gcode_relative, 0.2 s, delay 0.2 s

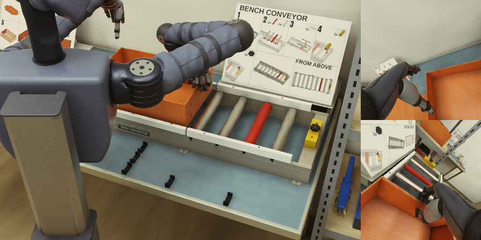R 452 -367 171, 0 0 -100, -39 -92 0, 20, tips 15 32 122, 23 67 125, 6 65 124, -10 41 65, -21 40 58. L 587 -85 334, 0 0 -100, -100 0 0, 96, tips 15 12 123, 21 -106 124, 4 -106 125, -13 -107 122, -28 -104 102. Base. Camera -959 -361 1132, 78 3 -62, 3 -100 -2

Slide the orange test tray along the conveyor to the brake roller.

T1 G91 G1 X0.1 Y0.0 Z-3.4 A0.0 B0.0 C0.0 S31.2
